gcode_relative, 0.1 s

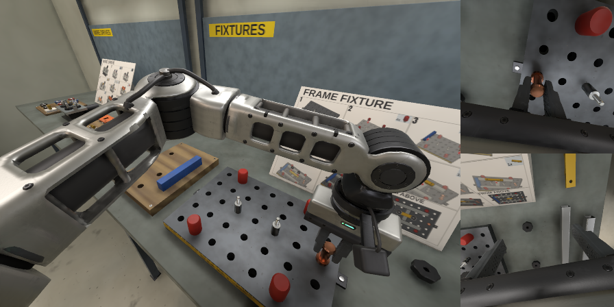R 432 -340 216, 0 0 -100, -20 -98 0, 110. L 341 -89 68, 0 0 -100, 30 96 0, 21. Base. Head 19 34. Camera 124 29 397, 78 27 -56, 32 -95 0

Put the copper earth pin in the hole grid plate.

T2 G91 G1 X0.2 Y0.0 Z-0.5 A0.0 B0.0 C0.0 S10.0
